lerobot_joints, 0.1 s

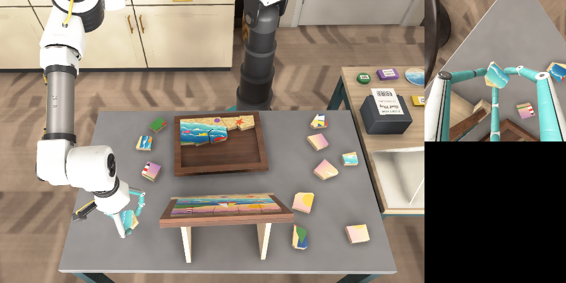R joints 93 88 -120 62 -76 65 -11, 367 -722 887, 0 0 -100, -95 31 0, 42, tips 0 -27 199, 24 14 199, -25 14 199. Torso joints 449. Base. Camera 766 -687 1734, -48 29 -83, 53 85 -2
{"j1.pos": 92.9, "j2.pos": 88.3, "j3.pos": -120.5, "j4.pos": 62.3, "j5.pos": -76.5, "j6.pos": 65.1, "j7.pos": -10.8, "grip.pos": 24, "thumb_x.pos": 0.0, "thumb_y.pos": -26.8, "thumb_z.pos": 198.7, "index_x.pos": 23.9, "index_y.pos": 13.7, "index_z.pos": 199.1, "middle_x.pos": -24.6, "middle_y.pos": 14.3, "middle_z.pos": 199.3, "t1.pos": 449.0, "forward.pos": 0.0, "left.pos": 0.0, "turn_left.pos": 0.0}

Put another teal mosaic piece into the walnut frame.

{"j1.pos": 93.3, "j2.pos": 97.0, "j3.pos": -117.2, "j4.pos": 75.0, "j5.pos": -84.1, "j6.pos": 66.1, "j7.pos": -15.0, "grip.pos": 16, "thumb_x.pos": 0.0, "thumb_y.pos": -22.7, "thumb_z.pos": 197.7, "index_x.pos": 17.9, "index_y.pos": 10.4, "index_z.pos": 197.7, "middle_x.pos": -17.9, "middle_y.pos": 10.5, "middle_z.pos": 197.9, "t1.pos": 449.0, "forward.pos": -0.3, "left.pos": 0.0, "turn_left.pos": 0.0}
